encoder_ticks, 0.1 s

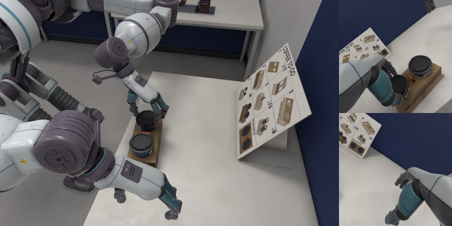R joints 61 84 -21 103 77 -64 17, 687 -583 985, 0 0 -100, 100 0 0, 98, tips 21 -1 153, 30 117 154, 5 117 155. L joints 114 8 -89 114 46 -97 94, 587 -230 912, 1 0 -100, -99 15 -1, 63, tips 20 -16 153, 30 -99 155, 5 -101 155. Torso joints 371. Camera 791 -826 1521, -14 71 -69, 98 20 0
2742,3009,1808,3223,2924,1325,2245,98,21,-1,153,30,117,154,5,117,155,3349,2138,1039,3341,2572,945,3113,63,20,-16,153,30,-99,155,5,-101,155,371

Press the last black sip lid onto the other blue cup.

2744,3006,1808,3221,2923,1323,2243,98,21,-2,153,30,117,154,5,117,155,3347,2137,1037,3339,2574,947,3109,48,21,-19,153,30,-96,155,6,-99,155,370
